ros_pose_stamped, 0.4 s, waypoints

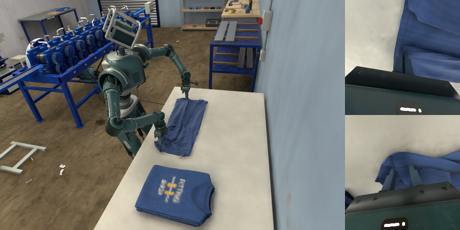R 326 -247 825, 0 -1 -100, 1 100 -1, 35. L 376 309 830, 1 -1 -100, -2 -100 1, 3. Base. Camera 751 -1270 1817, -25 77 -58, 96 26 -7
right_pose: {position: {x: 0.3264, y: -0.2469, z: 0.8251}, orientation: {x: -0.005, y: -1.000, z: 0.004, w: 0.002}}
right_gripper: {position: 0.0354}
left_pose: {position: {x: 0.3763, y: 0.3094, z: 0.8297}, orientation: {x: 1.000, y: -0.010, z: 0.004, w: 0.004}}
left_gripper: {position: 0.0029}
base: {forward: 0.0000, left: 0.0000, turn_left: 0.000}

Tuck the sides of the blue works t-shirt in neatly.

right_pose: {position: {x: 0.3261, y: -0.2476, z: 0.8240}, orientation: {x: -0.005, y: -1.000, z: 0.003, w: 0.001}}
right_gripper: {position: 0.0304}
left_pose: {position: {x: 0.3763, y: 0.3094, z: 0.8298}, orientation: {x: 1.000, y: -0.009, z: 0.004, w: 0.004}}
left_gripper: {position: 0.0000}
